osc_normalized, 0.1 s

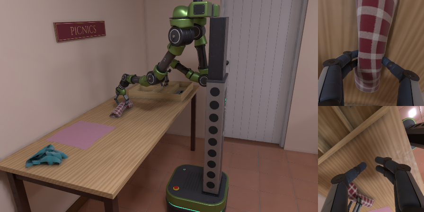R 378 -266 183, 1 0 -100, -88 47 -1, 19, tips 0 -19 146, 12 17 147, -12 18 147. L 675 -31 56, 0 -1 -100, 100 8 0, 46, tips 0 32 144, 12 -32 147, -12 -31 146. Base. Camera -307 1660 726, 33 -88 -34, -94 -34 -3

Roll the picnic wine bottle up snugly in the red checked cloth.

[0.000, 0.000, 0.000, 0.000, 0.000, 0.000, 0.69, 0.000, 0.000, 0.000, 0.000, 0.000, 0.000, 0.000, 0.000, 0.000, -0.003, -0.006, 0.012, 0.000, 0.000, 0.000, 0.73, 0.000, 0.019, 0.016, 0.000, -0.007, 0.011, 0.000, -0.012, 0.011, 0.000, 0.000, 0.000]
